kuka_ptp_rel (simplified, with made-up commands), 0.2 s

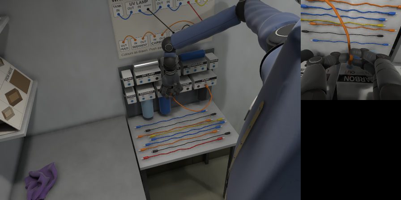R joints 73 74 -99 90 -64 -7 66, 634 -696 934, 2 -3 -100, 78 62 0, 1, tips 0 -14 158, 15 6 161, -15 13 160. Torso joints 936. Base. Camera 155 474 1883, 38 -70 -61, -91 -41 -9

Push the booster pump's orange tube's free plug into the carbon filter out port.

PTP_REL {A1 0.01, A2 -0.07, A3 0.05, A4 -0.05, A5 0.16, A6 -0.55, A7 0.01}
GRIP(0.0)
